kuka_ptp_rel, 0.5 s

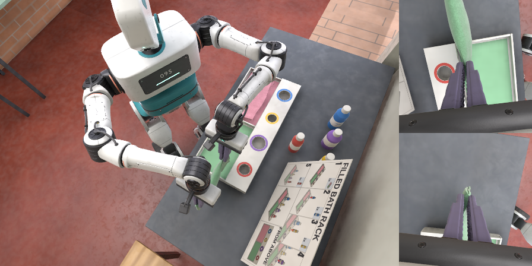R joints 112 12 -104 58 -76 97 -74, 583 -133 165, 7 -14 -99, -89 -45 1, 7. L joints 102 18 -81 83 99 -95 4, 495 25 170, 8 -14 -99, -89 -46 -1, 5. Torso joints 279. Base. Camera 764 -126 1063, -40 13 -91, 51 85 -11

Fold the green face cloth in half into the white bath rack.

R: PTP_REL {A1 0.97, A2 -13.71, A3 1.70, A4 0.35, A5 4.14, A6 -0.55, A7 12.98}
R: GRIP(4.1)
L: PTP_REL {A1 -0.10, A2 24.79, A3 1.90, A4 22.45, A5 4.07, A6 -1.77, A7 -0.87}
L: GRIP(6.5)
